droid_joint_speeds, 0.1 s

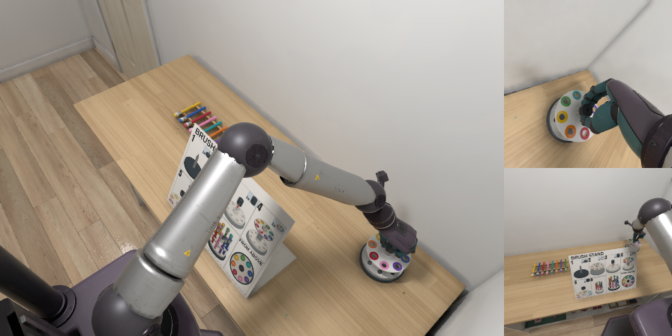R joints -11 63 -35 74 -1 26 60, 684 -180 944, 1 0 -100, 51 -86 0, 18, tips 13 29 124, 25 61 124, 6 64 125, -11 43 56, -22 42 51. Torso joints 781. Base. Camera 114 -273 1836, 39 48 -79, 78 -63 0

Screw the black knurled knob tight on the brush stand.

[0.00, 0.00, 0.00, 0.00, 0.00, 0.00, 0.00, 0.79, -0.021, -0.041, 0.005, 0.006, 0.026, 0.001, 0.001, 0.039, 0.006, 0.000, 0.000, 0.000, 0.000, 0.000, 0.000, 0.000, 0.000, 0.000, 0.00]
